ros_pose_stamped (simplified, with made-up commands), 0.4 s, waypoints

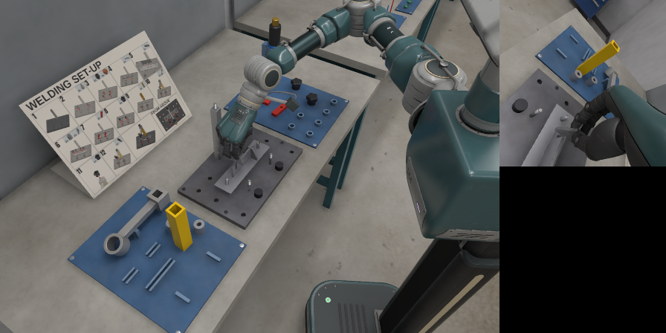R 470 -219 114, 13 -6 -99, 49 87 1, 0, tips 15 38 124, 24 53 125, 6 53 125, -10 42 56, -22 42 51. Base. Camera 399 471 860, 3 -65 -76, -100 -6 1
pose: {position: {x: 0.4701, y: -0.2191, z: 0.1145}, orientation: {x: 0.254, y: 0.965, z: -0.014, w: 0.069}}
gripper: {position: 0.0002}
thumb: {thumb_x: 0.0152, thumb_y: 0.0375, thumb_z: 0.1240}
index: {index_x: 0.0242, index_y: 0.0526, index_z: 0.1254}
middle: {middle_x: 0.0062, middle_y: 0.0528, middle_z: 0.1249}
ring: {ring_x: -0.0100, ring_y: 0.0422, ring_z: 0.0560}
little: {little_x: -0.0219, little_y: 0.0420, little_z: 0.0506}
base: {forward: 0.0000, left: 0.0000, turn_left: 0.000}

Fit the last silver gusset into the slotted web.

pose: {position: {x: 0.4701, y: -0.2191, z: 0.1125}, orientation: {x: 0.254, y: 0.965, z: -0.014, w: 0.068}}
gripper: {position: 0.0000}
thumb: {thumb_x: 0.0163, thumb_y: 0.0509, thumb_z: 0.1194}
index: {index_x: 0.0221, index_y: 0.0458, index_z: 0.1231}
middle: {middle_x: 0.0056, middle_y: 0.0469, middle_z: 0.1221}
ring: {ring_x: -0.0095, ring_y: 0.0410, ring_z: 0.0574}
little: {little_x: -0.0214, little_y: 0.0416, little_z: 0.0509}
